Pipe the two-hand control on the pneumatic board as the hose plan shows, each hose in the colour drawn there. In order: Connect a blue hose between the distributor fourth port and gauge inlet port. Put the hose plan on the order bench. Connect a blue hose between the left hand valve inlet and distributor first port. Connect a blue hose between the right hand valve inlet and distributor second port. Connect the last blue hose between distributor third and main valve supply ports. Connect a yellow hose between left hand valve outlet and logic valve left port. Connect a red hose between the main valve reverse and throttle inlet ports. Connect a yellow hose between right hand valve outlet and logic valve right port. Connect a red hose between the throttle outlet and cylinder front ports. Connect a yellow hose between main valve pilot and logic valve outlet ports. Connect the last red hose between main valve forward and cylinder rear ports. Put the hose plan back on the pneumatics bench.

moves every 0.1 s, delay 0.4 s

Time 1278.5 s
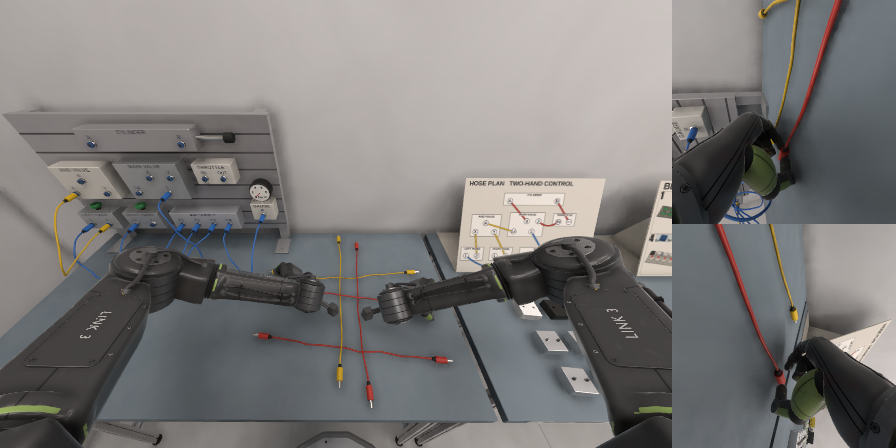C541 R571646332569571488518500598012t517528607i517567608m507543574r490541566l479540559e595567301 L459648350430572507489499401003t517467606i518442608m507456574r490460566l478461559e425576304 E500540

R501503499 Lt500493497i501508496m500500497r500500497
R500502499 Lm500500497l500500498
R499502499 Lm500500497r500500497l500500498
R499502500
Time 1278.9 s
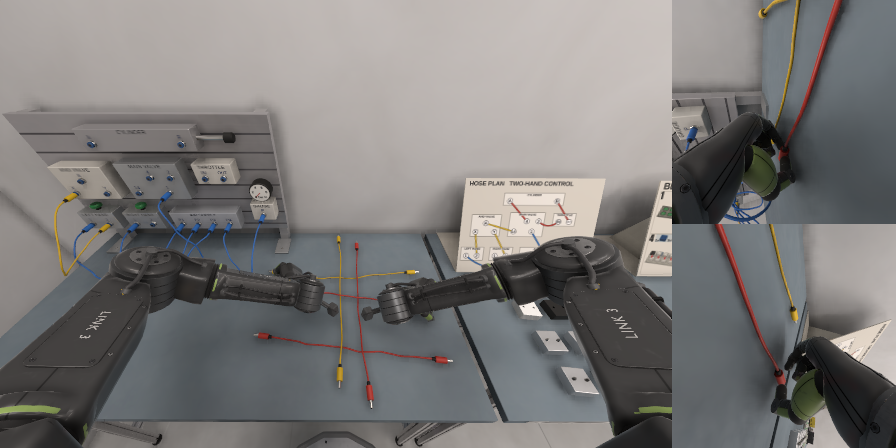C541 R571646332569571488518500598012t517528607i517567608m507543574r490541566l479540559e595568301 L459648350430572507489499401002t518466606i519442607m507456572r490460564l479461558e425576304 E500540

R500502500 Lm500500497r500500497l500499498
R500502499
R500499499t501500500 L500499499m500500497r500499498l500499498
hold
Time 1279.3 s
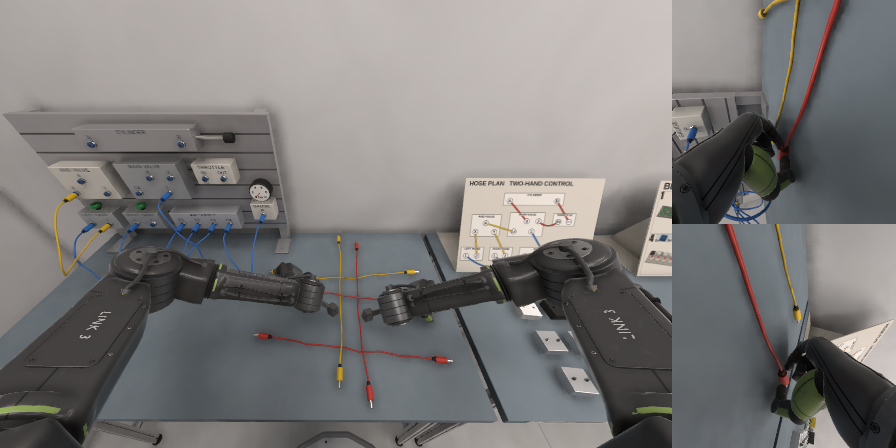C541 R572648332569571488518500598012t517528607i517567608m507543574r490541566l479540559e595569301 L459648349430571507489499401002t518466606i518441607m507456568r490460561l479460555e425576304 E500540

Lm500499498r499499499l500499498
Rt501500500
Lm500499499r499499499
Rt502500500
